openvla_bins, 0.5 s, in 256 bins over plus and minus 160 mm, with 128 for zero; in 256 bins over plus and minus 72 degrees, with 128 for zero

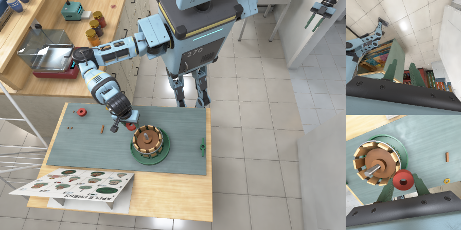R -204 48 945, 4 45 89, -99 -12 11, 49. L 802 -509 1123, -27 73 62, 75 57 -35, 34. Base. Camera 1051, -4 -45 -89

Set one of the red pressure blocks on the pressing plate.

183 130 101 128 130 134 92 128 128 128 128 128 128 78 128 128 128
